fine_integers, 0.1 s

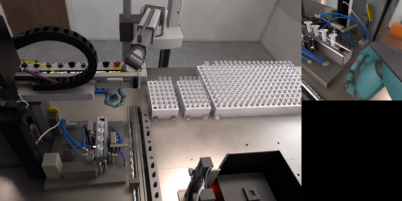R 825 -274 70, 49 6 -87, 27 -96 8, 0, tips 18 37 104, 19 57 103, 7 33 78, -8 30 70, -17 31 62. Camera 1540 -258 822, -70 14 -70, 12 99 8
82488,-27421,6955,29929,4525,7996,0,1850,3696,10414,1917,5650,10315,673,3299,7850,-808,2972,7008,-1721,3116,6204

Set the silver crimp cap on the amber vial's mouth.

84929,-22854,7641,29728,5696,8307,30,1854,3926,10213,1928,5424,10187,663,3264,7881,-827,2922,6948,-1674,3141,6289
